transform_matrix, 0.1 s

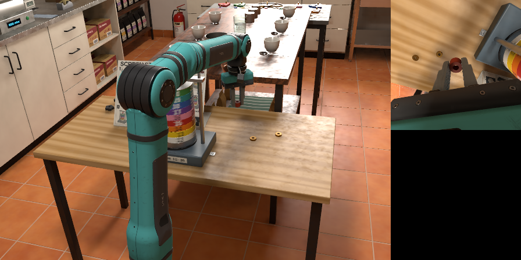R 674 152 207, 0 0 -100, -85 52 0, 23. Base. Camera -422 -681 876, 62 61 -49, 67 -74 -6
matrix: -0.522 -0.853 0.003 0.674 -0.853 0.522 0.000 0.152 -0.002 -0.003 -1.000 0.207; gripper: 0.023
base: 0.000 0.000 0.000

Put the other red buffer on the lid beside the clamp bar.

matrix: -0.522 -0.853 -0.002 0.649 -0.853 0.522 0.002 0.175 -0.001 0.002 -1.000 0.291; gripper: 0.000
